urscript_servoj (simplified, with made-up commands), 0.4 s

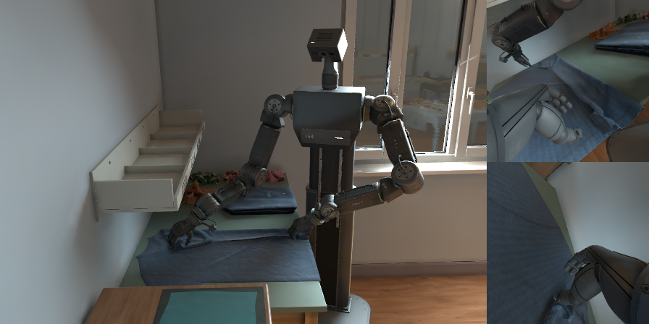R joints 13 14 13 74 -27 -64 30, 489 -486 57, -21 -29 -93, 72 -69 5, 37, tips 12 15 104, 17 64 106, 3 64 105, -10 64 102, -23 66 92. L joints 52 25 -109 100 61 -24 8, 267 -64 51, -31 -11 -95, -21 98 -5, 36, tips 13 -15 104, 18 -64 106, 3 -64 105, -11 -64 102, -23 -66 91. Torso joints 831. Base. Camera 1798 249 867, -90 -32 -31, -33 94 -2
right: servoj([0.2321, 0.2500, 0.2182, 1.2899, -0.4679, -1.1245, 0.5242])
right: rq_move(139)
right: set_thumb([0.012, 0.015, 0.104])
right: set_index([0.017, 0.064, 0.106])
right: set_middle([0.003, 0.064, 0.105])
right: set_ring([-0.010, 0.064, 0.102])
right: set_little([-0.023, 0.066, 0.092])
left: servoj([0.9000, 0.4319, -1.8969, 1.7423, 1.0564, -0.4252, 0.1377])
left: rq_move(141)
left: set_thumb([0.013, -0.015, 0.104])
left: set_index([0.018, -0.064, 0.106])
left: set_middle([0.003, -0.064, 0.105])
left: set_ring([-0.011, -0.064, 0.102])
left: set_little([-0.023, -0.066, 0.091])
set_torso([0.831])
set_base([0.000, 0.000, 0.0000])

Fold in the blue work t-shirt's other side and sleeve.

right: servoj([0.0842, 0.2098, 0.2379, 1.6082, -0.3796, -1.0911, 0.5852])
right: set_index([0.018, 0.064, 0.106])
right: set_middle([0.004, 0.064, 0.105])
left: servoj([0.9417, 0.4934, -1.7989, 1.8924, 0.8017, -0.6209, 0.2793])
left: set_thumb([0.013, -0.014, 0.104])
left: set_middle([0.004, -0.063, 0.105])
left: set_ring([-0.010, -0.064, 0.102])
left: set_little([-0.023, -0.065, 0.092])
set_base([0.000, 0.000, -0.0003])
